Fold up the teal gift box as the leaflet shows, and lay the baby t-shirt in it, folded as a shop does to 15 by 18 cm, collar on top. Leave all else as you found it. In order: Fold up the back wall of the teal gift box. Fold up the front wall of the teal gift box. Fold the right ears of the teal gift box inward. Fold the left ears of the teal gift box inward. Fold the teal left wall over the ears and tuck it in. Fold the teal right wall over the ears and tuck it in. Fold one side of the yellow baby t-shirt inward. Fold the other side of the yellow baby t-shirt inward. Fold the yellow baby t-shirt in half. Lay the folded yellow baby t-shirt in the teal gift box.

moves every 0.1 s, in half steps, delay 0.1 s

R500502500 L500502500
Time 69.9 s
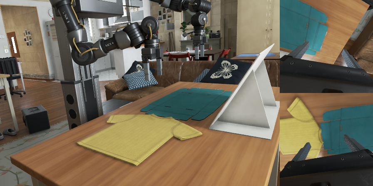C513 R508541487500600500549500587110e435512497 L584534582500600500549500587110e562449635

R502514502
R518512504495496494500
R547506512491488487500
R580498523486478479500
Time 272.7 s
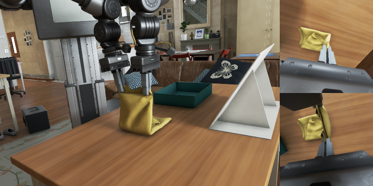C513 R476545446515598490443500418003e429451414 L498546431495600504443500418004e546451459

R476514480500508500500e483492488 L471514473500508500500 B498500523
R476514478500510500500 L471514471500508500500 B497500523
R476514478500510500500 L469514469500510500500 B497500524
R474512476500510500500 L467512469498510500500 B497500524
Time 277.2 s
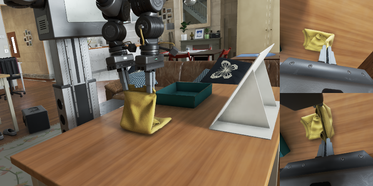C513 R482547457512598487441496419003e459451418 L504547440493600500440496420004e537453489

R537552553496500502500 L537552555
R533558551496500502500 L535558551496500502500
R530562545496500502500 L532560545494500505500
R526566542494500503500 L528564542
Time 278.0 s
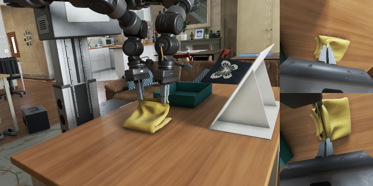C513 R494565473508598481441489420003e470466441 L515565457489599495440489420004e551465504

R505554510e493550515 L505554508
R503540506e493538507 L502542504496500500500
R500526502498500500500e496518502 L500526502
hold
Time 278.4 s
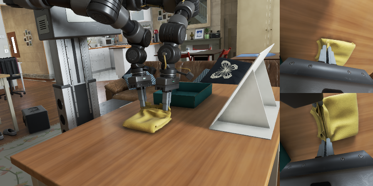C513 R495571475507598479441487420003e469473443 L517572458488599492441487421004e552469506

hold
hold
R500514500
hold
L500518500
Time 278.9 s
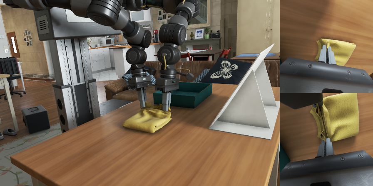C513 R495571475507597479441487420003e470473443 L516572458488599492441486421004e552469506

L500520498
L498524498
hold
L500518500
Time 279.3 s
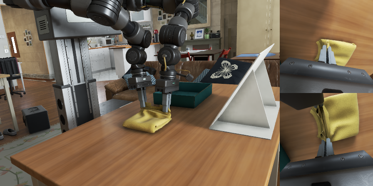C513 R495571475507597479441486420003e470473443 L516573458488599492441486421004e551470506

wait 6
L500514498
R498522496 L498520498
R495530494 L498528496
R495534492 L498532496
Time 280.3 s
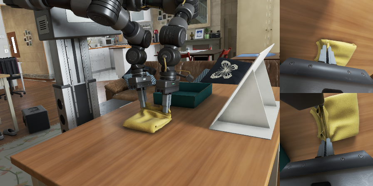C513 R494572474506597479441486420003e469474443 L516574458488599492441486421004e551471506

R497534494500500500514 L498532496500500500514
R497528494500500500509 L498526496500500500508
R498520496500500500519 L496518498500500500512
R498512498502500500500 L498512498502500500500
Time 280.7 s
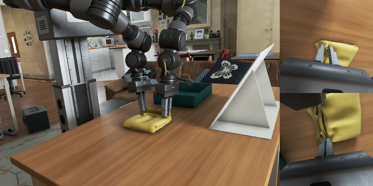C513 R494576473506598479441486420013e468476443 L516577457488599492441487421018e549473505

R500510500504500498500 L500510500504500498500
R505508510506500495500 L507506507506500495500
R514504517508500495500 L512504517508500495500
R518500524507500493500e495504494 L516500525507500493500
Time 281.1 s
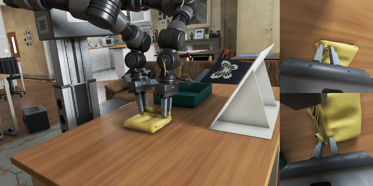C513 R494575474508598482441490420022e468476441 L516576458490599495440490420022e549472504

R520498524507500493500e491512491 L516498525507500493500
R514486521509500493500e492502483 L514484517507500493500
R507474513510500495500e496484478 L509474509510500495500
R504480504 L504482504
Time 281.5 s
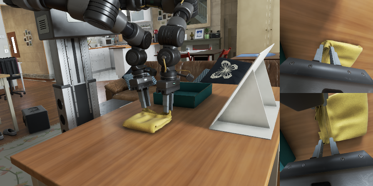C513 R497572478512598486441496419022e467477439 L519573462493600499440496420022e550469504

hold
L500514502
hold
R500514500
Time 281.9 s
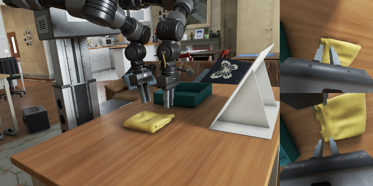C513 R498567479513598489441499419022e467474437 L520569462495600502440498420022e550466503

hold
R498514500
R498518500
R498522498
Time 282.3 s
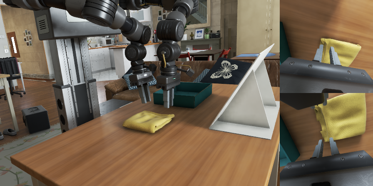C513 R498568479513598489441499419022e467474437 L519569462495600502440499420022e550466503

R498522498
R498520498
hold
hold
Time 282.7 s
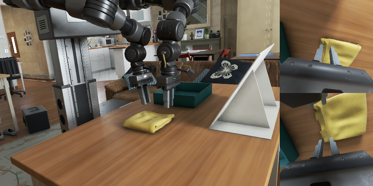C513 R497569478513598489441498419022e466475437 L520569462495600502440499420022e550466503

hold
R493494491502500498504 L493492493502500498505
R486474479502500498509 L484474481502500498510
R475470464502500498500 L473468466502500498500
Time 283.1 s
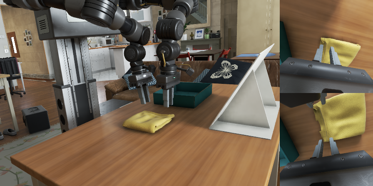C513 R496566477514598489441500419023e465473434 L519565461495600503440499420031e549463501

R468480457504500498513 L466478457504500498506
R465492451 L463490451504500498500
R463498449504500498505 L465496449504500498505
R463504449 L465502449
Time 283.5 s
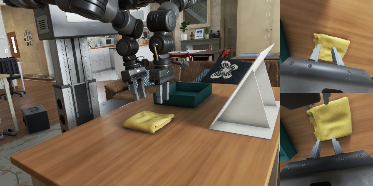C513 R490560468516598491441502419041e460469422 L512560452497600505440502420042e541461493

R463508449504500498505 L463506447502500498505
R461514447 L461512447502500498500
R459516446504500500505 L461516447504500496505
R461520447 L463520449
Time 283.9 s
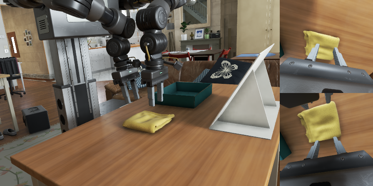C513 R482560458517598493441505419051e450469411 L504559442498600507440505420052e529461484

R463524449502500498505 L465524451502500498504
R467536453502500498500 L468536455502500498500
R472544460504500498500 L470544463504500498500
R484538475 L480538476
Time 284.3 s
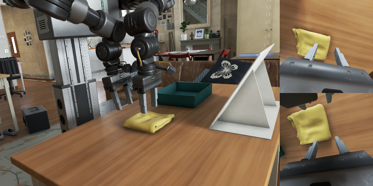C513 R476563449518598495441507420056e439471402 L498563433500600509440507420056e514465477

R493524489
hold
hold
hold
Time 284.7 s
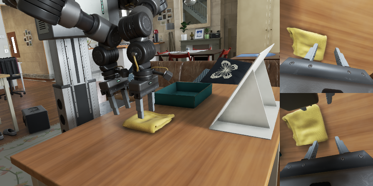C513 R475565447518598496441508420056e437472400 L497564432500600510440508420056e511467476

hold
R502532504500500500494e507510507 L503532506500500500495
R507550509500500498489e505524512 L507552515500500500490
R511562513 L510566519
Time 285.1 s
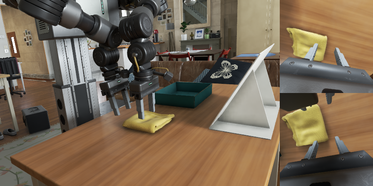C513 R475568448519598496441508420054e438474402 L497567433500600510440508420050e512469477

R511560509502500498486 L509566513500500498490
R507562505 L505566508502500498500
R500560502 L500564504
R500550500 L498554500
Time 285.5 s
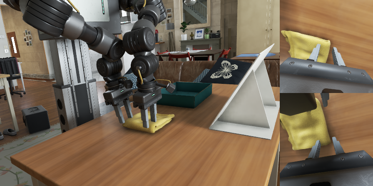C513 R477577449519598496441509420040e437481404 L498578435501599511440509420040e508476478

R500540502 L502542502
R502532502 L502532500
R498526502 L502526500
R498520500
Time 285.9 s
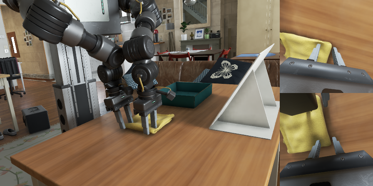C513 R477581449520598496441509420040e436484404 L499582435501599511440509420040e505480478

L500518500
hold
hold
hold
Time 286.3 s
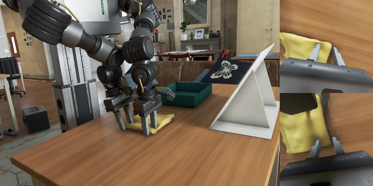C513 R477581449520598497441509420040e435485404 L499582435501599511440509420040e505480478

R500516500
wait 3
R500518502500500502496 L502518502500500500496
R502520502500500500492 L502518504500500500492
R502520504 L504520504
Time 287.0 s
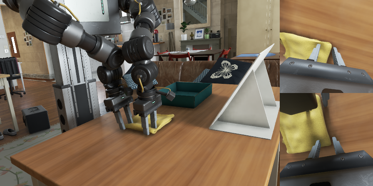C513 R477582450520598497441509420036e435485405 L499582435502599511441510420033e505480478

R502518504500500500491 L502520504498500502492
R500518502500500502500 L502520504
R500518502500500502493 L502520502498500500496
R502518502 L502520502500500500500
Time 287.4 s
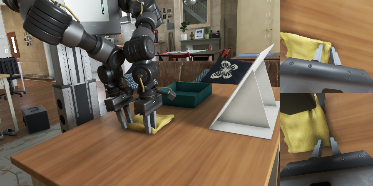C513 R477581451520598497441510420021e436485405 L499582436501599511441509420023e507480478

R502518500498500502497 L502520502500500500494
R502518502 L504520504
R502518502500500502493 L504520504500500502494
R502518504 L505522506
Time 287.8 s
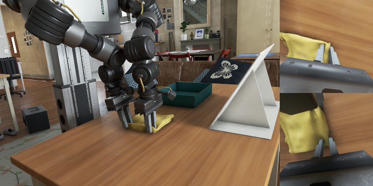C513 R478581451520598497441509420014e437485406 L500582436501599511441510420014e507479478

R504518504500500500495 L503522506500500500495
L505522506
R504520504
L504522504
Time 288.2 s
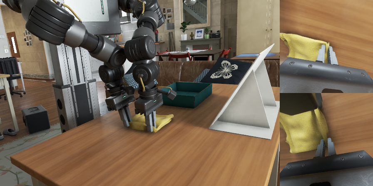C513 R478581451520598497441509420010e437485406 L500582437502599511440510420011e508479479

R502520502500500502495 L504522504500500502494
R502520502500500502495 L504522504500500502494
L504522504500500500500
hold
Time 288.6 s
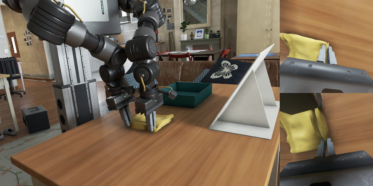C513 R479581452520598497441509420008e438485406 L500581437501599511440509420008e509479479

R500520498
hold
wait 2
R502514500500496500500 L504516502500496500500
R502506502500492500500 L504508502500492500500
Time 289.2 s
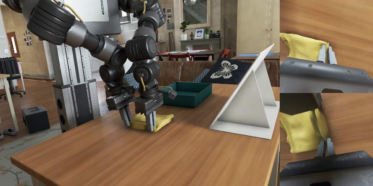C513 R478581452520598497442509419008e438485406 L500581437501599511441509420008e509479479

R504496504498492502500 L504496504
R507484507496496504500 L507482505496496502500
R507472511496500504500 L507470509494500503500
R507464513496502502500 L507462511494502503500
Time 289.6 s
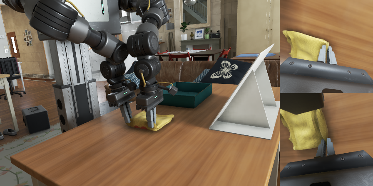C513 R479576453518598496444507417007e441481407 L501576438500600509443507418007e517475481

R509456515496502502500e537454513 L507456511496502502500
R507450515494502503500 L511452513496502504500
R512444517494502505500 L515446515496502504500
R514442523e547432528 L518442518496502504500
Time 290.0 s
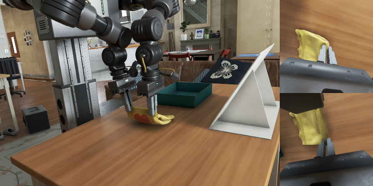C513 R481565455517598493443504418007e446474409 L503566440498600506442504419007e525468483

R518440524496500504500e551416533 L518438522496500502500
R514442523e550402540 L516440525496498502500
R514442521496498502500e542404536 L516442525
R510444519498496502500e526420524 L514446523500494502500
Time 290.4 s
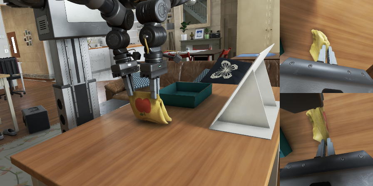C513 R484549460515598490443501418007e458454416 L506550445496600503442500419007e538456489

R507446513500488502500e509436509 L514448523502488502500e528442519
R505450506500478502500 L514450523502478502500e528442521
R502454498500468502500 L514452525502470502500e526444526
R499458494502462502500 L514458525502462502500e527448528
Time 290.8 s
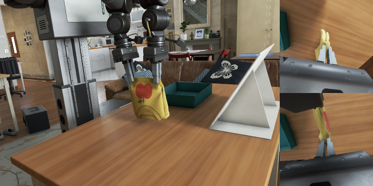C513 R486537461515599492454500411007e458442416 L509537449495600503453500412007e543445494

R497462490502460502500 L512462525502460502500e525456528
R499464486500460502500 L508466521500458502500e523462528
R497474486500458502500 L504472522500458502500e518468524
R499476486500458502500 L504476520500458502500e514462523
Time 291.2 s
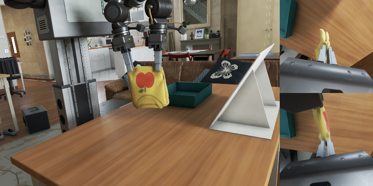C513 R485527459516599497479500402007e453434412 L511528454493600501479500402007e548438499

R499482484500458502500 L504480520502458502500e514468523
R498488482500458502500 L502488518502458502500
R500494482500458502500 L500492518500458502500
R502498480500460502500 L500498518500460502500
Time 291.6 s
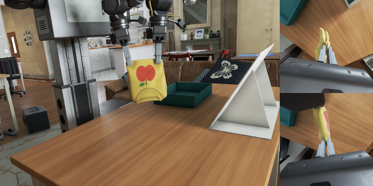C513 R485522456515599501508500400007e447430407 L511522457492600500507500400007e551433503

R504504482500460502500 L498504518500460502500
R504508482500460502500 L496508518500460502500
R506512483500460502500 L496512518500460502500
R505514486498464502500 L496514516500462502500
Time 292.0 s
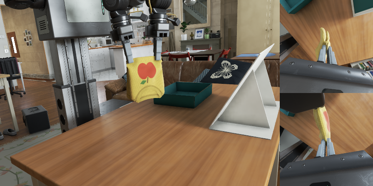C513 R486520452512599505534500406007e444429404 L511521461491600497533500406007e554434507

R505514489498470500500 L495514514500470502500
R505512491500476500500 L495514511500476500500
R503512494500486500500 L497514506500486500500
hold
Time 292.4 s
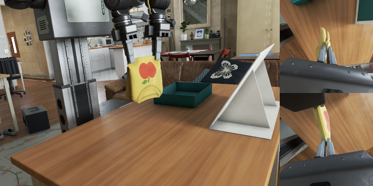C513 R487520450511599507549500413007e443429403 L510521463491599495549500413007e555435509

L500514500
hold
hold
hold
